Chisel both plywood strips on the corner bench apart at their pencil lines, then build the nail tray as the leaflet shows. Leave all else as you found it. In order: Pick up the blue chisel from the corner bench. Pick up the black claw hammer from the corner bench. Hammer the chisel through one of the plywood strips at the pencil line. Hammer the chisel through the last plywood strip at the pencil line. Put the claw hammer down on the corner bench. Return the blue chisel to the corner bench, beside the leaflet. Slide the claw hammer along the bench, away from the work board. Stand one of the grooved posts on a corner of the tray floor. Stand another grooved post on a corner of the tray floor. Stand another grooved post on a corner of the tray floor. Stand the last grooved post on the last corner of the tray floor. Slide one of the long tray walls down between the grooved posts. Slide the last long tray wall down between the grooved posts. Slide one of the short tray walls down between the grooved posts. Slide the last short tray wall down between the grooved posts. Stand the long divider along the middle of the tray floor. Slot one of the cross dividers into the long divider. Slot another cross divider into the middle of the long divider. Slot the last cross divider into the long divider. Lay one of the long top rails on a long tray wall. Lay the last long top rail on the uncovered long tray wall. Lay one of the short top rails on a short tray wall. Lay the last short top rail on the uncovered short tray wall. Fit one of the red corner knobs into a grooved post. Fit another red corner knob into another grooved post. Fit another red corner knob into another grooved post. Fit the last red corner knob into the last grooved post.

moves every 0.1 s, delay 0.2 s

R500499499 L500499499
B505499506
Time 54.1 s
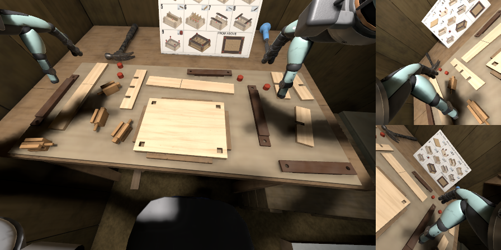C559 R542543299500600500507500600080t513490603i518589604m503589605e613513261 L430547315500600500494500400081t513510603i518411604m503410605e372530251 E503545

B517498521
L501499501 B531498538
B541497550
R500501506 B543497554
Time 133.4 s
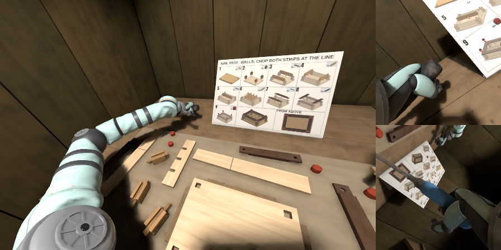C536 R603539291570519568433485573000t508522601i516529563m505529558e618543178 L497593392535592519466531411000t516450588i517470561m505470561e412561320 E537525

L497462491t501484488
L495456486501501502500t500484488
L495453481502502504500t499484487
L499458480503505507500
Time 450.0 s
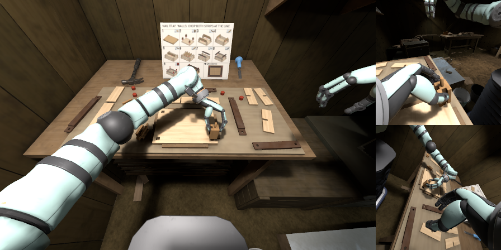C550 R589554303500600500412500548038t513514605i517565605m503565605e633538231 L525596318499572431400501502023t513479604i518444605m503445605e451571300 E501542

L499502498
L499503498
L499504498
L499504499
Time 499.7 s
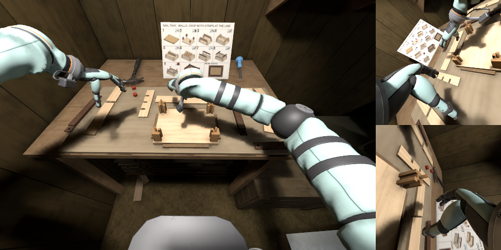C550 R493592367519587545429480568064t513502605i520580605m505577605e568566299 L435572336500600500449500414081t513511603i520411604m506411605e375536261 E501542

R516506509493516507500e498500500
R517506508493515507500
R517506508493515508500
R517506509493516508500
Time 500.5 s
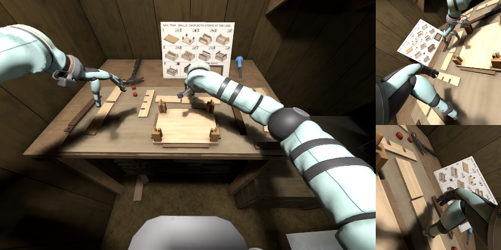C551 R507600375511598516473488596066t513500604i520579605m505579605e566568298 L435572336500600500449500414081t513511603i520411604m506411605e375536261 E501542

R517506509493515507500
R516505507494514506500
R512503505496511505500
R508502502498506503500
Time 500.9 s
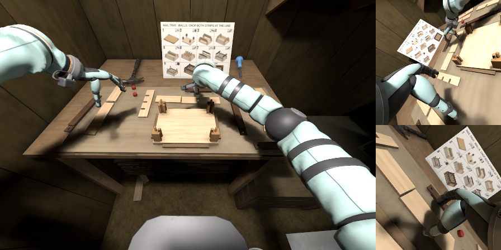C551 R514604379501600503499497600066t513500604i520579605m505579605e564568298 L435572336500600500449500414081t513511603i520411604m506411605e375536261 E501542

R504500500499503501500
hold
hold
hold
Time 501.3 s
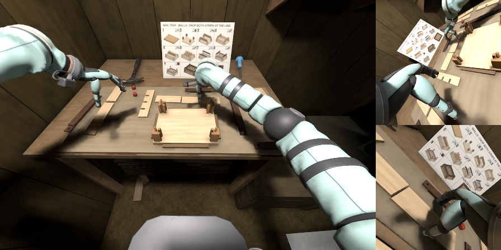C551 R515604379500600501503499600066t513500604i520579605m505579605e564568299 L435572336500600500449500414081t513511603i520411604m506411605e375536261 E501542

R504508498
R506516498499501500500
R504516498
R502512498
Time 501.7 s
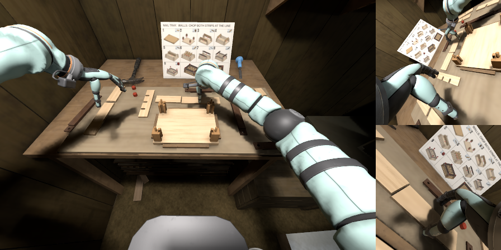C551 R517609379500600500504500600066t513500604i520579605m505579605e564569298 L435572336500600500449500414081t513511603i520411604m506411605e375536261 E501542

R501506498
hold
hold
Rt500505500i500495500m500495500
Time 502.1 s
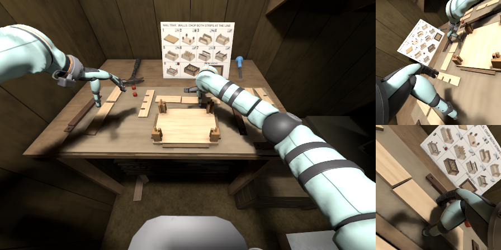C551 R517612379500600500504500600066t513500604i520579605m505579605e564571298 L435572336500600500449500414081t513511603i520411604m506411605e375536261 E501542

hold
Rt500505500
Rt500505500i500495500m500495500
Rt500505500i500495500m500495500
Ri500495500m500495500
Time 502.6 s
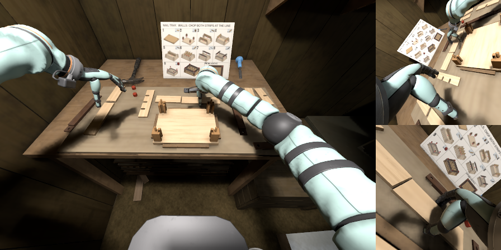C551 R517612379500600500504500600057t513505604i520574605m505576605e564571298 L435572336500600500449500414081t513511603i520411604m506411605e375536261 E501542

Rt500504500i500495500m500495500
Rt500504500i500495500m500495500
Rt500499500i499500500m500495500
Ri500501500m500495500
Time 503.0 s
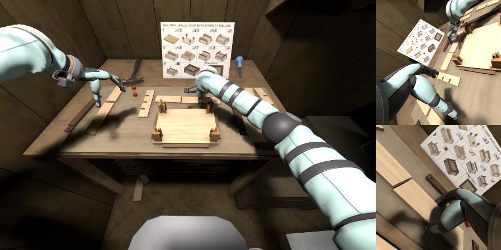C551 R517612379500600500504500600049t513508605i520569605m505571605e564571298 L435572336500600500449500414081t513511603i520411604m506411605e375536261 E501542

Rm500495500
Rt500505500i500498500m500499500
Rt501515499i500493499m500496499
Rt501525496i499489498m500492498
Rt502526495i499488498m500489497
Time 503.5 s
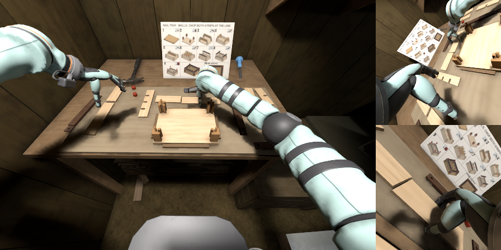C551 R517612379500600500504500600045t513510604i520567605m505568605e564571298 L435572336500600500449500414081t513511603i520411604m506411605e375536261 E501542

Rt502527494i499487498m500488497
Rm500487497
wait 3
R501492499 L507495499500499502500t500495501i500508501m500506500
R500483498501500501500 L515492500499498504500t500489501i500514501m500511500
R498470494503500501500 L527487501497496507500t500487501i500514501m500512500
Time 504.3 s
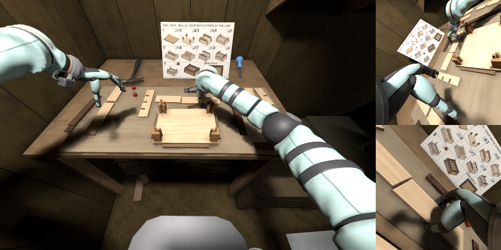C551 R517612379500600500504500600044t513510604i520567605m506567605e564571298 L435572336500600500449500414081t513511603i520411604m506411605e376536262 E501542

R496460489505500500500e508487502 L538482502496495510500t500487500i500512500m500512500
R491456483509500500500e510488502 L544478502496494513500t500488500i500511500m500512500
R486457476512500500500 L547477502496493514500t500496500i500499500m500505500
R483462472514500499500 L548477502496493514500t500494500i500502500m500503500
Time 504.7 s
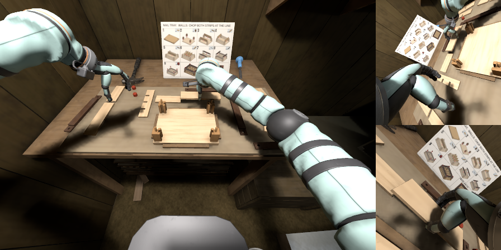C550 R514596375500600509504491600044t513510604i520567605m506567605e568567298 L450565337485599493457488411054t513494604i520430606m506427605e387532277 E501542

R481467471516500499500 L547477502496493513500t500498500i500502500m500502500
R479476469517500500500 L547478502496493513500t500495500i500504500m500505500
R478484467517500500500 L547478503496494514500t500499500i500499500m500501500
R478489466517500500500 L547478503496494514500t500495500i500501500m500502500
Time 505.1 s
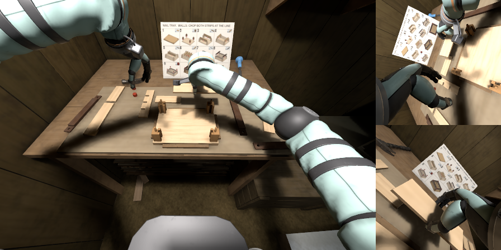C551 R505582364501595532504468595044t513510604i520567605m506567605e570567298 L470556338467593484471473408046t513490604i520432606m506431605e412519290 E501542

R477491467518500499500e489511498 L547478502496493513500t500499500i500502500m500502500
R477492467518500499500e486511498 L546478503496493513500t500498500i500502500m500502500
R476492466518499500500e483513497 L543481502496494513500t500494499i500504499m500504499
R476492467518499500500e481514496 L533489498497495510500t499500500i500501500m500501500
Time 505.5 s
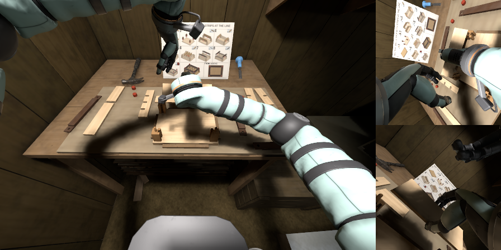C551 R496578352501584554503446584044t513510604i520567605m506567605e566573297 L487547340452584474485463408042t513487604i520433606m506433605e445509293 E501542

R477492468518500499500e479513496 L519500495498497508500t500501500
R476492468518500499500e478511496 L497515490499498505500
R475492468518500499500e477509495 L480526486
R475493469517500499500e477507495 L473531484
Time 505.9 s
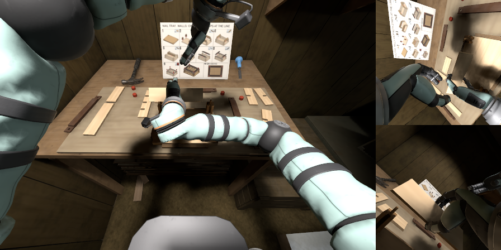C550 R486574339501567575503425567044t513510604i520567605m506567605e556579295 L498545339442574467498458409039t512486604i520434606m506435605e460509290 E501542

R478493472516500499500 L474530484
R485495479512500500500 L482522488
R493496487508500500500 L490513493
R498497494 L496506496
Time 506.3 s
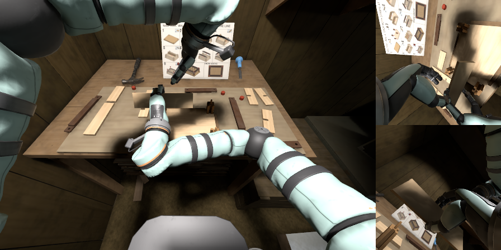C550 R476571327502545589502411545044t513510604i520567605m506567605e548582293 L488559332442574467498458409040t513487604i520434606m506435605e447510293 E501542

R500498498
hold
Rt503526495m499487497
hold
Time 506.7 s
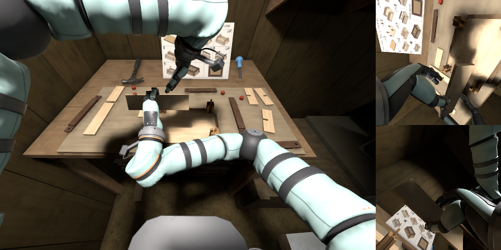C550 R475570325502542591501409542044t513510604i520567605m506567605e546582292 L486561332442574467498458409040t513487604i520434606m506435605e444510293 E501542

hold
hold
hold
R500499499
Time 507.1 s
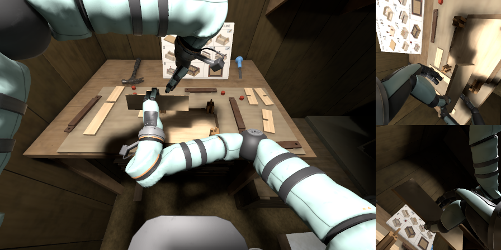C550 R475570325502542591501409542044t514510605i520567605m505567605e546582292 L487561332442574466498458409040t513487604i520434606m506435605e444510293 E501542

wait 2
L492506496500500502500t500497500i500504500m500503500
L485514492501500503500t500495500i500506500m500505500
L482518490m500505500
L482519490t500496500i500506500m500505500
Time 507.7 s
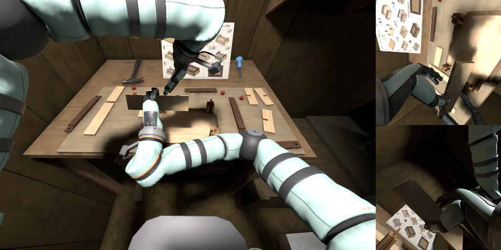C550 R475571325502542591501409542044t514510605i520567605m505567605e546582292 L483564330440573467499458409035t513485604i520437606m506437605e441511294 E501542

L486515491t500496500i500506500m500505500
L492508494t500496500i500506500m500505500
L497503497t500496500i500506500m500505500
Rt501526494 Lt500496500i500506500m500505500
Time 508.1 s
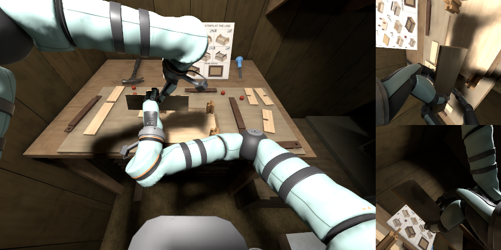C550 R475571325502542591501409542044t514510605i520567605m505567605e546582292 L477571327440573467499459409023t513480604i520445606m505444605e435512294 E501542

Lt500496500i500506500m500505500
Lt500496500i500507500m500505500
Lt500496500i500507500m500505500
Lt500495500i500507499m500505500
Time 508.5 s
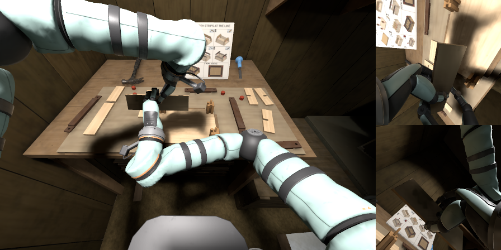C550 R475571325502542591501409542044t514510604i520567605m505567605e546582292 L477571327440573467499458409014t513476604i520451606m505449605e435513294 E501542

Lt500495500i500501499m500505500
Lt500495500i499500499m500506500
Lt500497499i499505499m500502499
L500499498t500491497i498510498m499505497
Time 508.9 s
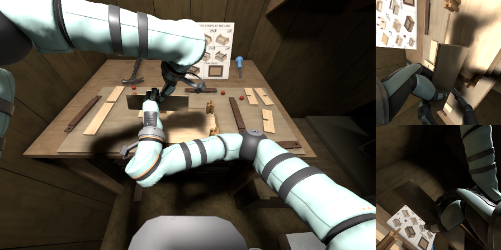C550 R475570325502542591501409542044t514510604i520567605m505567605e546583292 L477571327440573467499458409007t513472605i521453606m506453606e435513294 E501542

Lt501484493i497513495m499508494
Lt502482493i496513495m499509495
Rt500526494
hold
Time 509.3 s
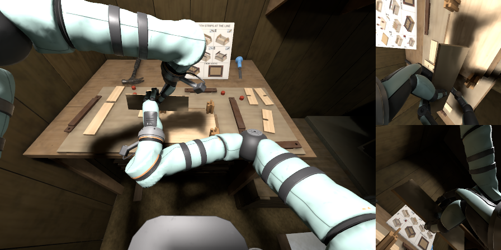C550 R475570325502542591501409542044t514510604i520567605m505567605e546583292 L477571327440573467499459409004t513471604i520455606m505454605e435513294 E501542

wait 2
Rt500513499i499493500m500494499
Rt501500500i500499500m500499500
Rt500499500i500501500m500501500
Rt500499500i500502500m500502500
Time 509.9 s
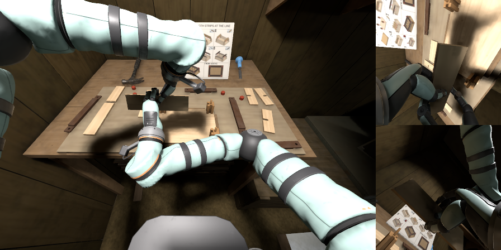C550 R475570325502542591501409542045t514510604i520567605m506567605e546583292 L477571327440573467499458409004t513471604i519455606m505454605e435513294 E501542

Rt499499500i500502500m500502500
Rt500498500i500503500m500503500
Rt499492500i500508500m500508500
Rt499492500i500509500m500509500
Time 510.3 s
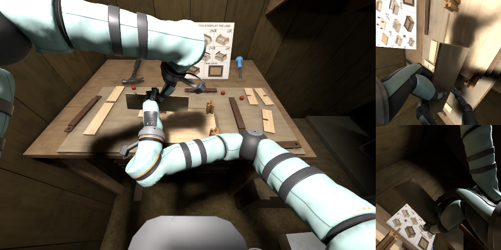C550 R475571325502542591501409542050t514507604i520570605m506570605e546582292 L477571327440573467499458409004t513471604i519455606m505454605e434513294 E501542

Rt499494500
hold
hold
hold
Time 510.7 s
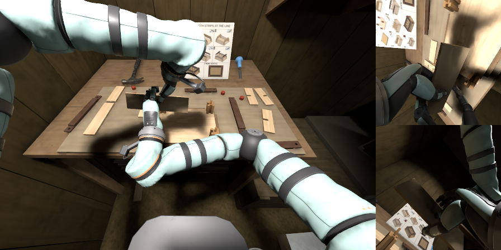C550 R475571325502542591501409542066t513500604i520579605m506578605e546582292 L477571327440573467499458409004t513471604i519455606m505454605e435513294 E501542

Rt500501500
hold
R500497495
R500494489
R504490483
R512488477
